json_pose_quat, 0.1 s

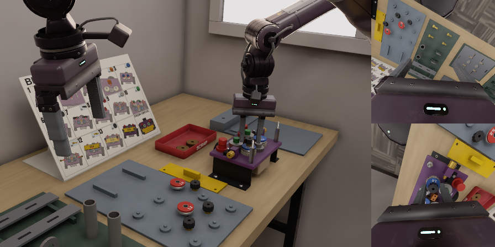R 473 -256 110, 0 0 -100, 87 50 0, 34. L 523 286 304, -4 -14 -99, -36 93 -11, 110. Base. Camera 85 652 541, 51 -77 -38, -82 -57 3
{"right": {"position": [0.473, -0.256, 0.110], "rotation": [0.001, -0.500, -0.866, -0.002], "gripper": 0.034}, "left": {"position": [0.523, 0.286, 0.304], "rotation": [0.032, 0.183, -0.981, 0.064], "gripper": 0.110}, "base": [0.000, 0.000, 0.000]}

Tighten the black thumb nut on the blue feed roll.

{"right": {"position": [0.472, -0.256, 0.110], "rotation": [0.001, -0.501, -0.865, -0.001], "gripper": 0.020}}
